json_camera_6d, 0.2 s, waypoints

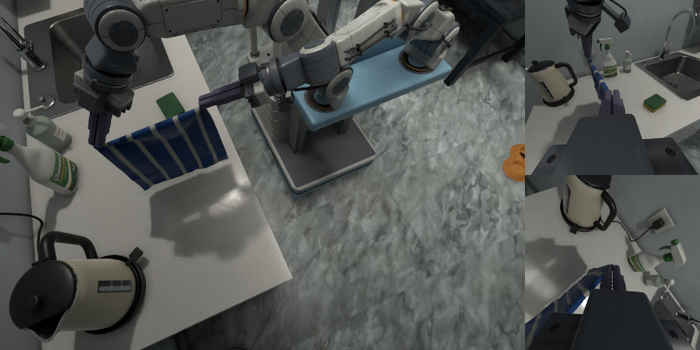R -327 -69 523, -49 62 61, -85 -50 -17, 2. L -122 -157 563, -93 21 31, -8 -91 40, 2. Camera 1630, -5 -39 -92
{"right": {"position": [-0.327, -0.069, 0.523], "rotation": [-0.201, 0.602, -0.773, -0.847, -0.503, -0.172], "gripper": 0.002}, "left": {"position": [-0.122, -0.157, 0.563], "rotation": [-0.364, -0.345, -0.865, -0.075, -0.915, 0.396], "gripper": 0.002}}

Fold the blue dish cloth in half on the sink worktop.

{"right": {"position": [-0.328, -0.069, 0.523], "rotation": [-0.201, 0.601, -0.774, -0.846, -0.504, -0.172], "gripper": 0.005}, "left": {"position": [-0.121, -0.157, 0.563], "rotation": [-0.364, -0.345, -0.865, -0.074, -0.915, 0.396], "gripper": 0.002}}
